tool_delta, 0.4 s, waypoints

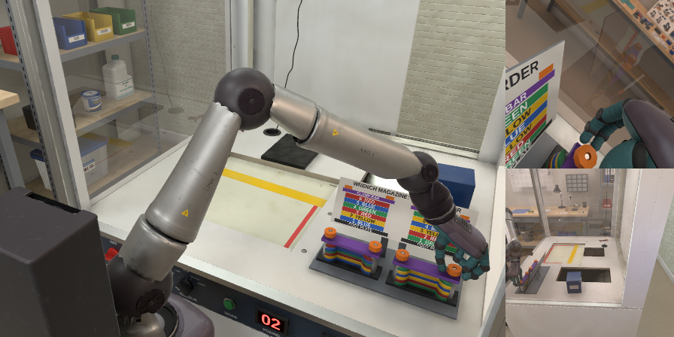R 412 606 677, -2 100 0, 94 1 -35, 28, tips 15 25 124, 24 69 125, 6 68 125, -10 43 56, -22 42 51. Base. Camera 693, 0 49 87, 100 -1 0

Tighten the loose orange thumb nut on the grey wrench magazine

R501500499499500414502t500499500i500501500m500501500r500498508l501498506 B500500500
